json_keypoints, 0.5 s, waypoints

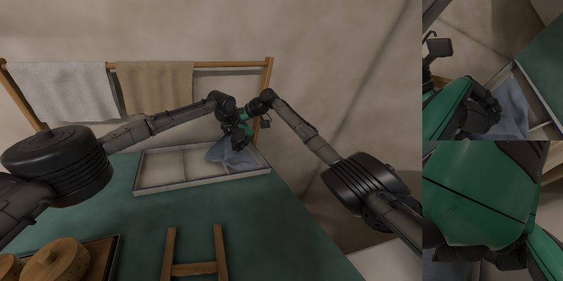R 707 -142 90, 35 9 -93, 15 98 15, 0, tips 16 41 125, 25 51 126, 6 47 125, -10 43 56, -22 41 51. L 598 -155 90, 24 12 -96, -25 97 6, 0, tips 14 -38 124, 23 -49 125, 5 -48 126, -11 -43 56, -22 -42 51. Base. Head -6 26. Camera 150 -9 422, 83 -9 -55, -10 -100 1
{"right": {"points": [665.9, -152.2, 202.4, 705.8, -151.6, 88.8, 708.9, -132.1, 91.7], "thumb": [15.6, 40.7, 124.8], "index": [24.7, 51.5, 126.1], "middle": [6.1, 46.6, 124.9], "ring": [-10.1, 43.0, 56.2], "little": [-21.8, 41.4, 51.1]}, "left": {"points": [568.7, -170.3, 205.9, 595.1, -145.6, 91.0, 600.0, -164.9, 89.8], "thumb": [13.8, -38.0, 124.2], "index": [22.9, -49.1, 124.8], "middle": [4.9, -47.6, 125.5], "ring": [-10.5, -42.5, 56.0], "little": [-22.0, -41.7, 50.7]}, "base": [0.0, 0.0, 0.000], "head": [-0.098, 0.449]}

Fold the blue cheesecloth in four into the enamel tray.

{"right": {"points": [667.3, -204.0, 157.4, 713.1, -198.4, 46.2, 716.5, -179.2, 50.3], "thumb": [15.7, 51.6, 120.8], "index": [22.6, 45.7, 123.8], "middle": [5.7, 42.9, 122.7], "ring": [-10.3, 42.8, 55.9], "little": [-21.0, 40.4, 51.8]}, "left": {"points": [568.0, -220.4, 163.5, 600.4, -191.3, 51.3, 605.8, -210.8, 49.6], "thumb": [17.0, -55.4, 117.7], "index": [21.0, -42.0, 121.7], "middle": [4.8, -39.9, 120.5], "ring": [-9.8, -42.1, 56.4], "little": [-21.4, -41.3, 51.3]}, "base": [0.1, -0.2, 0.000]}
